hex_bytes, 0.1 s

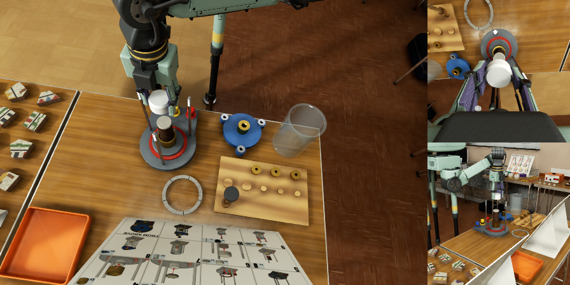R -82 453 310, 0 100 0, -98 0 21, 49. Base. Camera 1457, 7 90 42, 100 -8 0

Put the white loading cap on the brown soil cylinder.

8017FF867800800800A02800800800
